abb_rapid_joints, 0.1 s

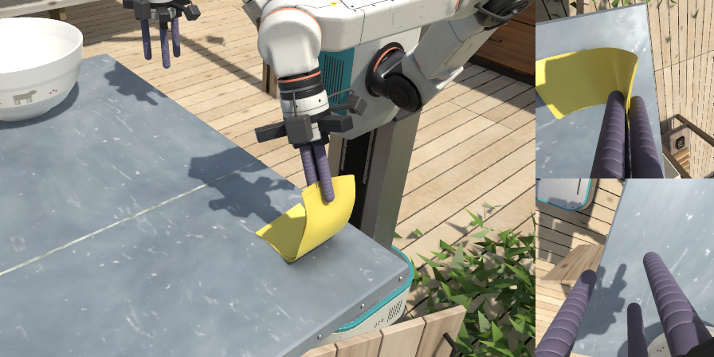R joints 154 30 50 100 -6 -104 102, 517 -129 133, 0 0 -100, 38 93 0, 58. L joints 162 34 18 90 -24 -108 53, 582 448 123, -1 38 -93, -2 93 38, 8. Torso joints 609. Camera 1073 883 613, -53 -61 -58, -77 64 3
T_ROB_R: MoveAbsJ [154.2,30.1,50.1,99.6,-6.2,-104.1,102.5], vmax, fine, tool0;
T_ROB_R: g_MoveTo 58.3;
T_ROB_L: MoveAbsJ [161.8,33.8,18.4,89.8,-24.0,-108.1,52.5], vmax, fine, tool0;
T_ROB_L: g_MoveTo 8.2;
Set_torso [608.8];

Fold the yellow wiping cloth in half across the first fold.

T_ROB_R: MoveAbsJ [154.2,30.2,50.1,99.6,-6.2,-104.1,102.5], vmax, fine, tool0;
T_ROB_L: MoveAbsJ [161.7,31.5,18.3,91.3,-24.9,-107.6,53.9], vmax, fine, tool0;
T_ROB_L: g_MoveTo 0.0;
